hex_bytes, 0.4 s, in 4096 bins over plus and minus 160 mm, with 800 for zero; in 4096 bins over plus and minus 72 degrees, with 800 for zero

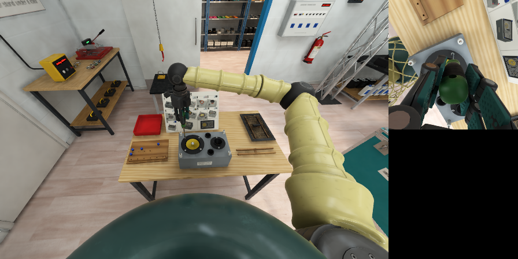R -63 471 512, 1 100 0, 60 0 80, 30. Base. Head -5 48. Camera 789, 0 74 67, 100 0 0

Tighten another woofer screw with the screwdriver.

7F47D77FE8007FA30BFFF800800800800800
